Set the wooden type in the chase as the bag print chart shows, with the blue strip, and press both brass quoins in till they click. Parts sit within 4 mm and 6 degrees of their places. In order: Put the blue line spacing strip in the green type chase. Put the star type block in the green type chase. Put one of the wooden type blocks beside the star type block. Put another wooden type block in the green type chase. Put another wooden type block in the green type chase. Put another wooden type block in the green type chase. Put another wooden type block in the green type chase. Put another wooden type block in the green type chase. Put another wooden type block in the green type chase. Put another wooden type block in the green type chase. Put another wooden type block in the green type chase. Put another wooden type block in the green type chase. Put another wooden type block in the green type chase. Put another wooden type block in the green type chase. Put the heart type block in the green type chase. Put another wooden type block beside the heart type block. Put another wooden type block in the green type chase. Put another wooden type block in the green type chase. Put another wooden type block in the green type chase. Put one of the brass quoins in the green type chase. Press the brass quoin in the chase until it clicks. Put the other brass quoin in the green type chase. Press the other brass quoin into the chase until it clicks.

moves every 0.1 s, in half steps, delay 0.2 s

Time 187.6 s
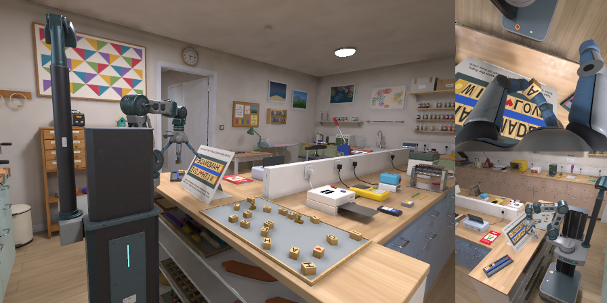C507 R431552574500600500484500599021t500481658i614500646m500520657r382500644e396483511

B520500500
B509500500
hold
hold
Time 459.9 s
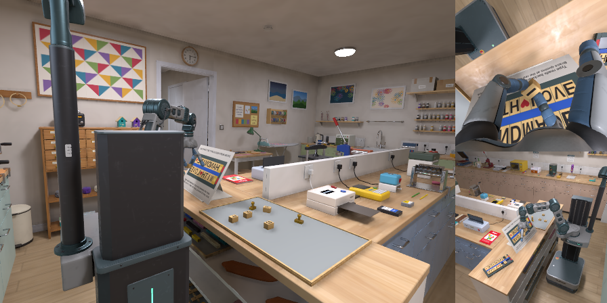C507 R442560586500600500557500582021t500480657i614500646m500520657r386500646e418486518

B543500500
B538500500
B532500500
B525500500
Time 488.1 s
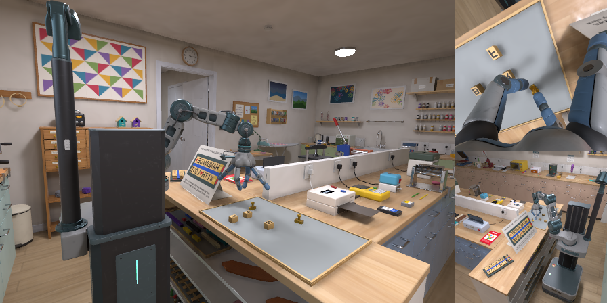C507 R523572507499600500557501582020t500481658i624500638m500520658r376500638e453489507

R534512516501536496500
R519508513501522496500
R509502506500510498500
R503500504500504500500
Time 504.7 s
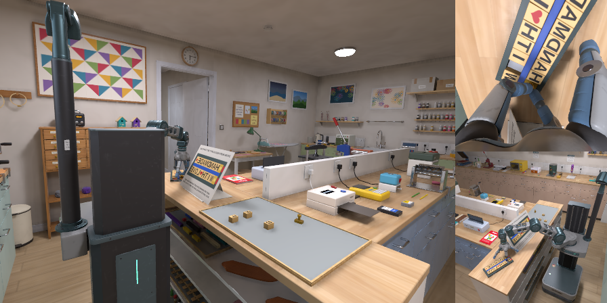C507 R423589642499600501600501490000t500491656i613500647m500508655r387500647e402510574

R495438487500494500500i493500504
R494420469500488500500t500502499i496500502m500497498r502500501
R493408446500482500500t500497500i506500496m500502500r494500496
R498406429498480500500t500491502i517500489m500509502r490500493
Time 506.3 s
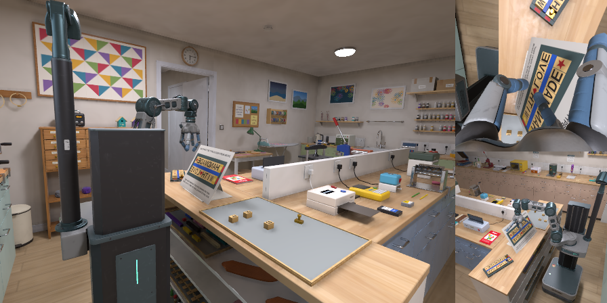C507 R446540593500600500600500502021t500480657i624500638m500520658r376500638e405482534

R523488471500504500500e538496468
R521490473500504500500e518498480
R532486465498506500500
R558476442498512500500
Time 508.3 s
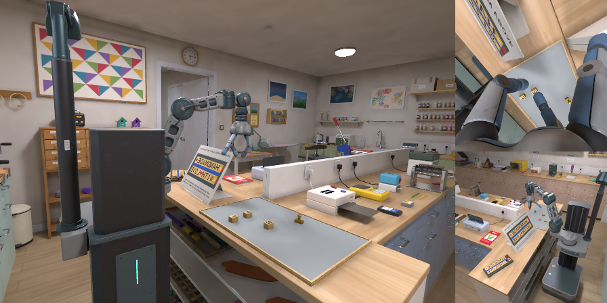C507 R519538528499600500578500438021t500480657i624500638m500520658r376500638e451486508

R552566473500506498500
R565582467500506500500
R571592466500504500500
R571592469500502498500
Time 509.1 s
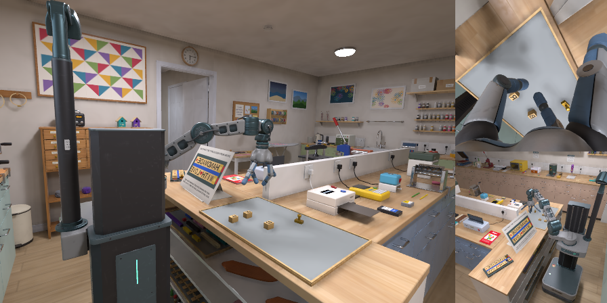C507 R543569515499600499573500432021t500480657i624500638m500520658r376500638e475513507

R510512500
hold
hold
hold
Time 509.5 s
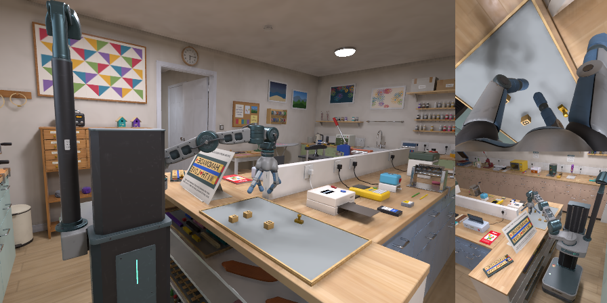C507 R548576514499600499573500432021t500480657i624500638m500520658r376500638e480520506

hold
B497500500
B487500500
B473500501
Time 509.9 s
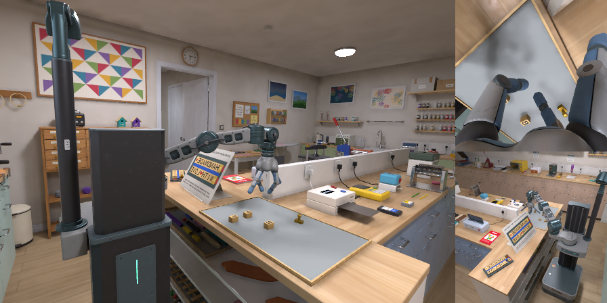C507 R549576513500600499573500432021t500480657i624500638m500520658r376500638e480521506

B460500501
B450500501
B444500501
B443500501
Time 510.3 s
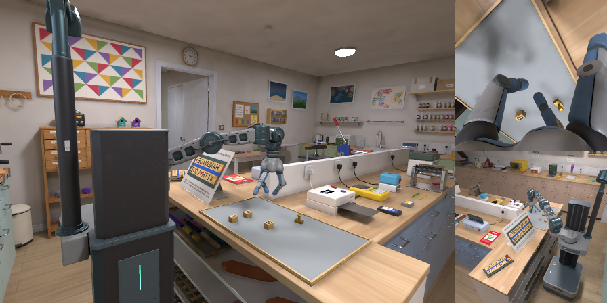C507 R555576505500600499573499432021t500480657i624500638m500520658r376500638e486521498

B446500501
B453500501
B464500501
B478500501
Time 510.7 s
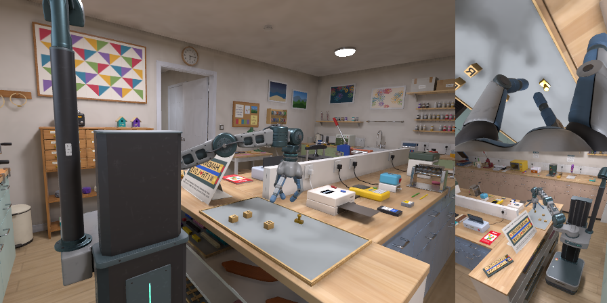C507 R570576485500600499574500432021t500480657i624500638m500520658r376500638e501521478

hold
hold
hold
hold
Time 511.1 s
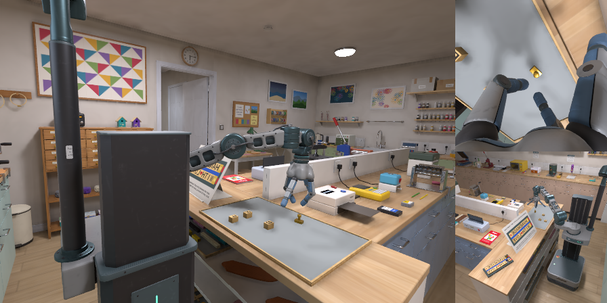C507 R576576477500600499574500432021t500480657i624500638m500520658r376500638e507521470

hold
hold
hold
hold
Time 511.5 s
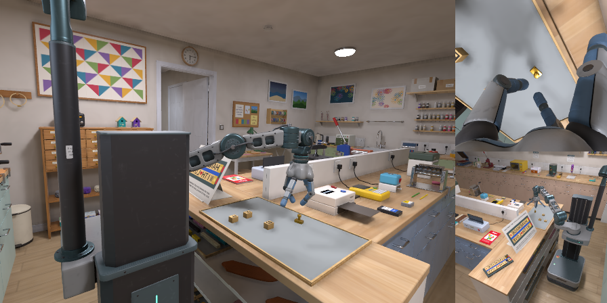C507 R576576478500600499574500432021t500480657i624500638m500520658r376500638e507521470

hold
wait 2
R505512503500504500500
R512528508502510500500
R514542511502512500500
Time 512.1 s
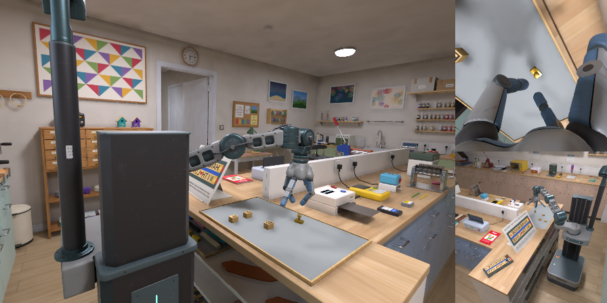C507 R576576478500600499574499432021t500480657i624500638m500520658r376500638e507521470

R514546509500512500500
R509546506500510500500
R507542503
R502530500
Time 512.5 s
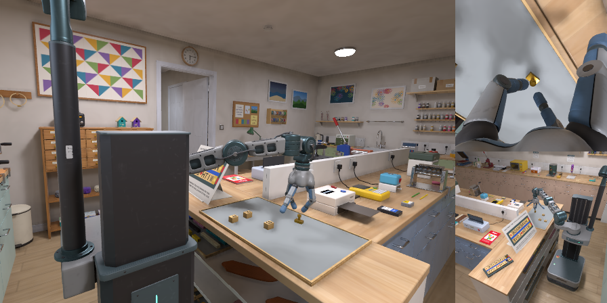C507 R578585480499600500568500426021t500480657i624500638m500520658r376500638e509527471

R500520502
R500512502
hold
hold
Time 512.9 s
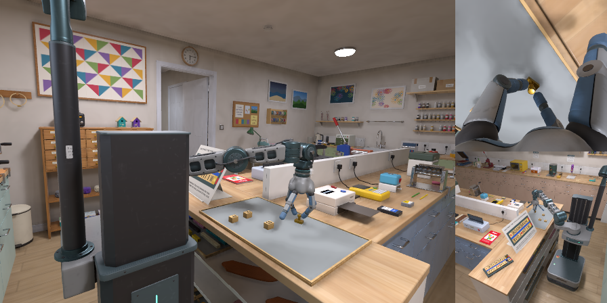C507 R579591480500600500567500425021t500480657i624500638m500520658r376500638e510534472

hold
Rt500505500m500494500
hold
Rt500505500
Rt500505500m500500499
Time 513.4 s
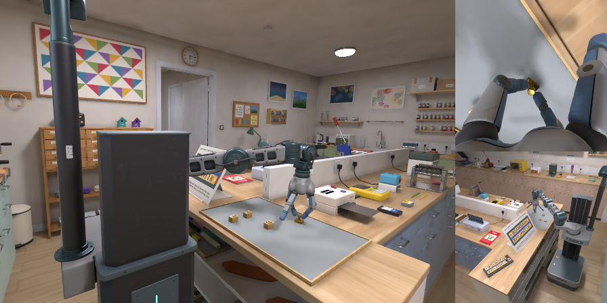C507 R579591480500600500567500425016t500482658i624500638m500518658r376500638e510535472

Rt500502498m500495497r501500501
Rt500502498i497500503m500493496r503500503
Rt500502498i495500504m500491496r505500504
Rt500503499i495500505m500493498r505500504
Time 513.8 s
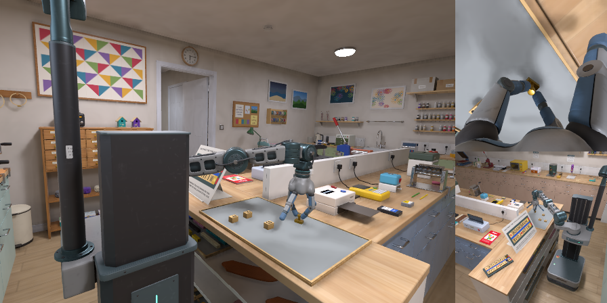C507 R579591480500600500567500425013t500485657i624500638m500517658r376500638e510535472

Ri496500504r504500504
Ri495500504r507500505
Ri497500502
R500498498i499500501r504500503
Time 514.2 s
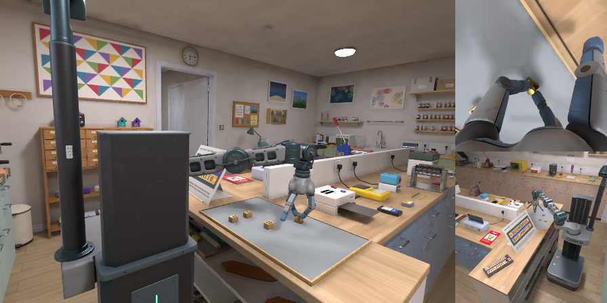C507 R579591480500600500567500425012t500485658i619500643m500515658r382500643e510535472

R498486498t500504498i498500502r503500502
R498470500i497500502
R498446500i499500500
R492432502
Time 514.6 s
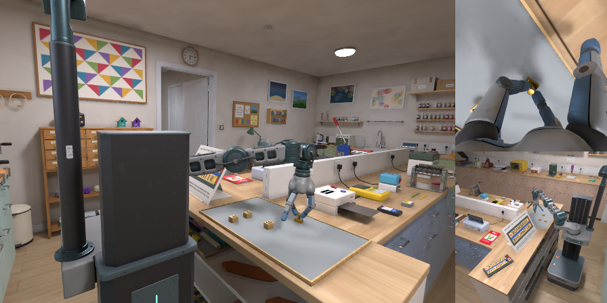C507 R579590480500600500567500425012t500485658i616500645m500515658r387500647e510534472

R473440505500498500500i498500501
R447456511500496500500
R418468518500492500500
R396470521498490500500
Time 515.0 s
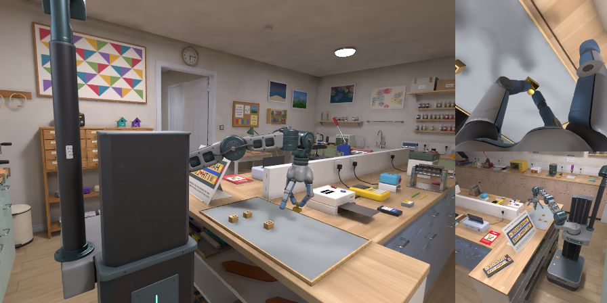C507 R575578481500600500567500426012t500485657i614500646m500515658r388500648e507522472

R382470521498488500500
R378470522498488502500
R378470522500488502500
R380468522500486502500e401464503
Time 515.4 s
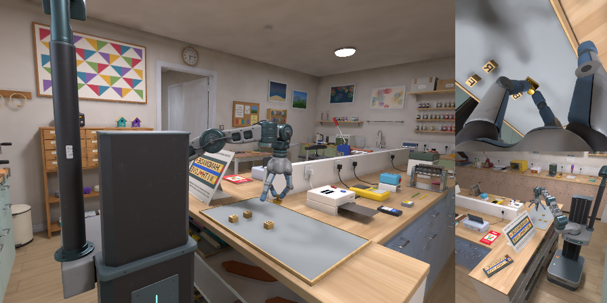C507 R553572485501600500573499432012t500485657i612500647m500515658r388500648e488517478

R380468522498484502500
R380468522499482504500
R381468526501480504500
R381466526501478504500
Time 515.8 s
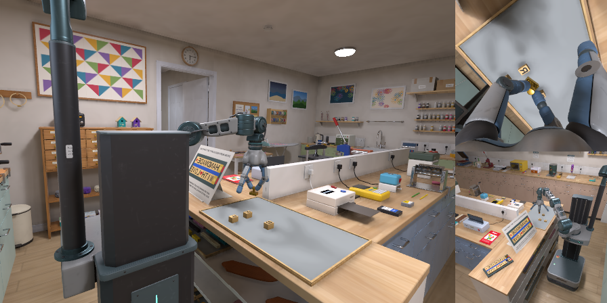C507 R528565490502600500580498440012t500485657i612500647m500515658r388500648e465511479

R382466530499476504500
R383468536498474502500
R388472543498472502500
R395476545500472502500
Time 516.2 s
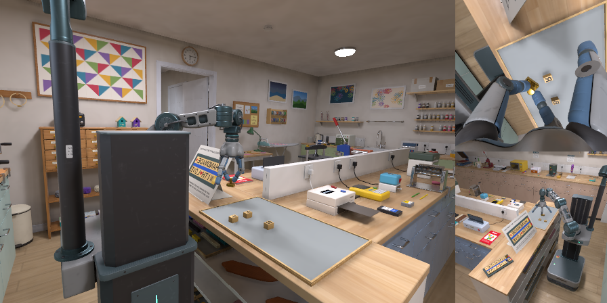C507 R504558496501600500589499454012t500485657i612500647m500515658r388500648e444503478

R411482546501474504500
R431488542501478504500
R453492532498484502500
R471496520498490502500
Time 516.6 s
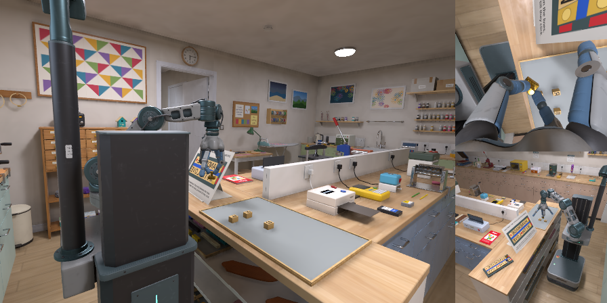C507 R483553505501600500596499471012t500485657i612500647m500515658r388500648e428498476

R485498509500496502500
R497500505
hold
hold
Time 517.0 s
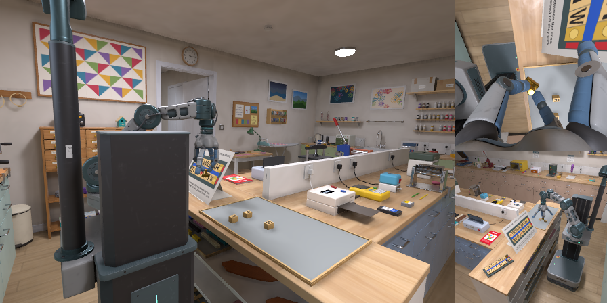C507 R478552509500600500597500477012t500485657i612500647m500515658r388500648e423496477

B501500500
R500500500 B508500501
B522500502
B537500502
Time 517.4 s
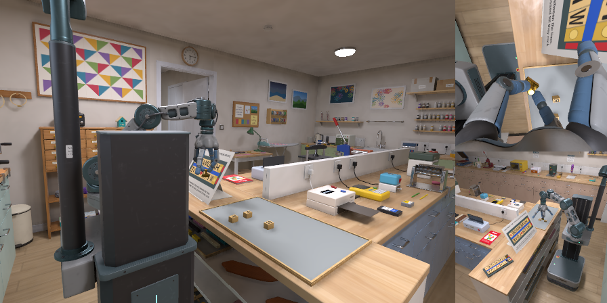C507 R478552509500600500597500477012t500485657i612500647m500515658r388500648e423496477

B548500503
Rt500503499m500493497 B553500504
B554500504
B550500504
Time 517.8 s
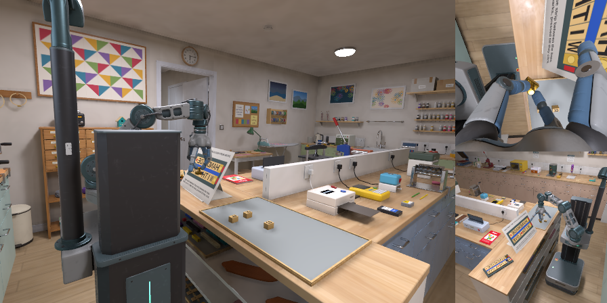C507 R467552524500600500598500478012t500485657i612500647m500515658r388500648e414496489

B541500503
B528500502
B513500501
hold
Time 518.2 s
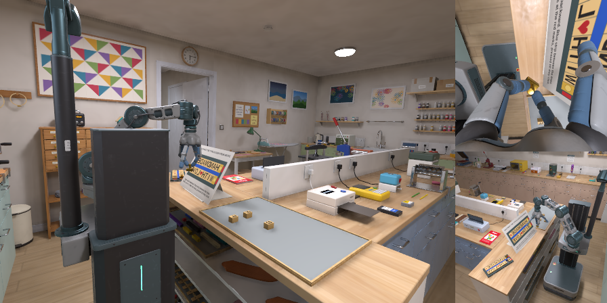C507 R453552540500600500598500479012t500484658i612500647m500515658r388500648e401496506

hold
hold
hold
R494504511500498500500
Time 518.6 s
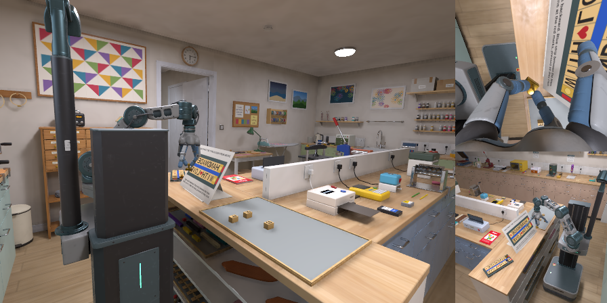C507 R453552541500600500598500479012t500484658i612500647m500515658r388500648e399496509

R487508527500496500500
R472516556500494500500
R463524579500492500500
R454530597500488500500
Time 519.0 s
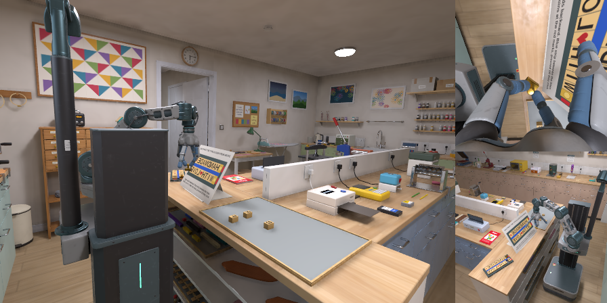C507 R451553545500600500598500481012t500484658i612500647m500515658r388500648e399496509

R449534604500486500500
R448534608502486500500
R448534610502486498500
R448534610502486498500
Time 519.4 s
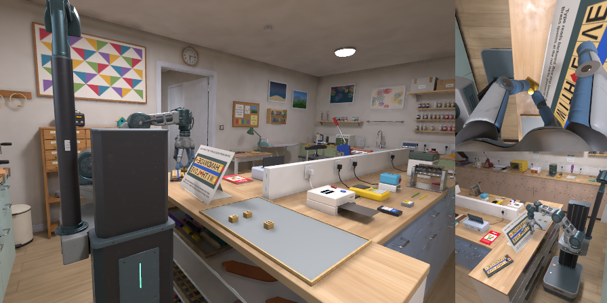C507 R441560566499600499599501489012t500484658i612500647m500515658r388500648e397502518

R448536610502486500500
R448534608502486500500
R450534608502486500500
R450534610502486500500
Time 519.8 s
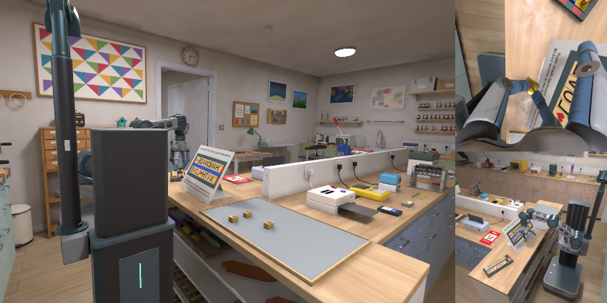C507 R430567589500600499600500499012t500484658i612500647m500515658r388500648e396510531

R452536609502486500500e500540582
R454538609502486500500
R460538606502488500500
R467534592502488500500
